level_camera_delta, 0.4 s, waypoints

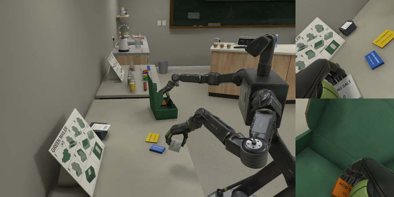R 120 735 1713, 1 100 -5, -99 0 -17, 34, tips 15 21 124, 22 70 126, 3 70 125, -13 70 122, -27 66 109. L 141 666 1020, -12 99 4, 93 12 -35, 49, tips 16 -13 124, 21 -77 125, 4 -77 125, -12 -77 122, -27 -73 109. Base. Camera 1610, 0 38 93, 100 1 0

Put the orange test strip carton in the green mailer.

R501549501501500500485t502528492i499484496m501491497r500497499l500500500 L501499500500500500485t501470494i500517496m500510498r499502499l500500500 B500500500
